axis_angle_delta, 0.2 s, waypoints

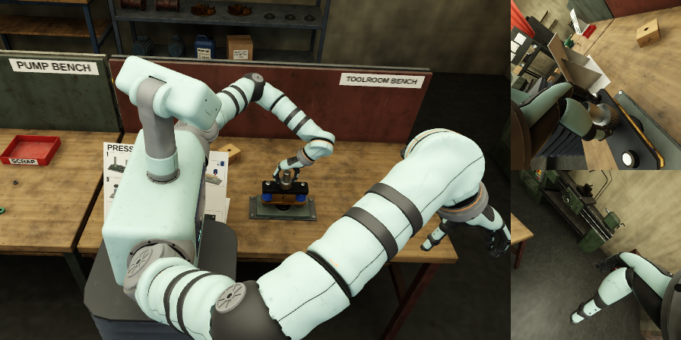R 507 -241 616, 0 0 -100, 100 0 0, 81, tips 13 -10 103, 18 89 104, 3 90 105. L 321 385 154, 0 0 -100, 100 1 0, 38, tips 12 -12 104, 18 -63 105, 3 -62 105. Base. Camera 176 -603 1083, 3 74 -67, 100 0 4

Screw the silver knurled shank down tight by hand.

right position: 0.1 0.1 0.0; rotation: -0.17 0.93 -0.32 0.2
left position: 0.1 0.0 0.0; rotation: 0.00 0.01 -1.00 9.0; gripper: 2.4; thumb: 0.0 -1.3 -0.2; index: 0.0 0.9 -0.2; middle: 0.0 0.5 -0.1
base: 0.0 0.1 0.0
